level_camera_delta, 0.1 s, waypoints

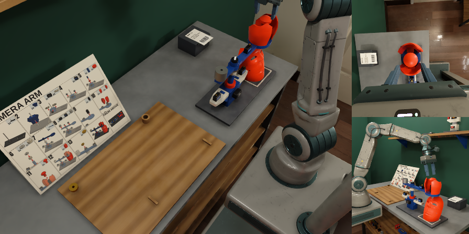R 333 615 991, 15 97 20, 80 0 -60, 55. Base. Camera 946, 0 78 63, 100 0 0

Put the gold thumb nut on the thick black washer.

R463487469496489498500 B500500500
